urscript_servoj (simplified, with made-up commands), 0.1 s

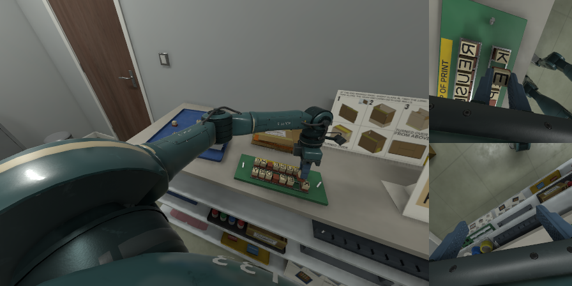R joints -4 110 28 126 -61 96 -137, 306 -329 1148, 0 0 -100, 0 100 0, 110. L joints 80 16 -78 61 -93 87 -22, 571 69 958, -5 -19 -98, -90 -42 13, 24. Torso joints 429. Base. Head 44 38. Camera 91 60 1370, 57 55 -61, 70 -72 0
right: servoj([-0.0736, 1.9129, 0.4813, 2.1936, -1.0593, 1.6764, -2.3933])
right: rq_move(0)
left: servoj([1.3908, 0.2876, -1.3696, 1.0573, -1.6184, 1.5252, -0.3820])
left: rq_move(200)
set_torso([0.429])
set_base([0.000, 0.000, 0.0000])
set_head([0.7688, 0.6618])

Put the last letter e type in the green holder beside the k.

left: servoj([1.3893, 0.2837, -1.3726, 1.0521, -1.6211, 1.5250, -0.3857])
left: rq_move(230)
set_head([0.7662, 0.6619])
